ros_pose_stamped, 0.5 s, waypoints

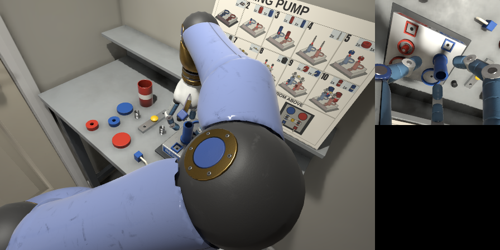R 470 -42 159, 0 0 -100, 21 98 0, 53, tips 0 -35 147, 30 17 146, -30 17 146. Base. Camera 105 -231 589, 61 32 -73, 54 -84 8
pose: {position: {x: 0.4703, y: -0.0422, z: 0.1595}, orientation: {x: 0.106, y: 0.994, z: -0.001, w: 0.001}}
gripper: {position: 0.0533}
thumb: {thumb_x: 0.0000, thumb_y: -0.0349, thumb_z: 0.1467}
index: {index_x: 0.0302, index_y: 0.0169, index_z: 0.1465}
middle: {middle_x: -0.0298, middle_y: 0.0172, middle_z: 0.1462}
base: {forward: 0.0000, left: 0.0000, turn_left: 0.000}

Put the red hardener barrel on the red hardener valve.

pose: {position: {x: 0.4031, y: -0.0767, z: 0.1536}, orientation: {x: -0.184, y: 0.983, z: 0.000, w: -0.001}}
thumb: {thumb_x: 0.0000, thumb_y: -0.0351, thumb_z: 0.1466}
index: {index_x: 0.0297, index_y: 0.0165, index_z: 0.1464}
middle: {middle_x: -0.0300, middle_y: 0.0172, middle_z: 0.1462}
